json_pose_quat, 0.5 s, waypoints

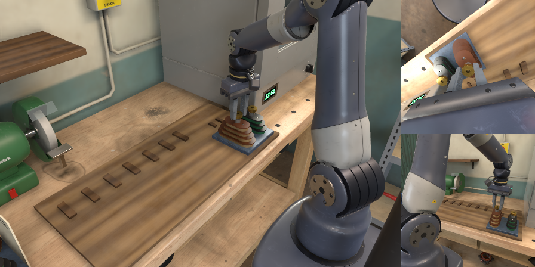R 435 -166 1004, 0 0 -100, 25 97 0, 28. Base. Camera -35 562 1536, 53 -62 -58, -76 -65 0
{"arm": {"position": [0.435, -0.166, 1.004], "rotation": [0.001, -0.125, -0.992, 0.000], "gripper": 0.028}, "base": [0.000, 0.000, 0.000]}

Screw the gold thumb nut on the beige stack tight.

{"arm": {"position": [0.435, -0.167, 1.004], "rotation": [0.002, 0.028, -1.000, 0.000], "gripper": 0.039}}
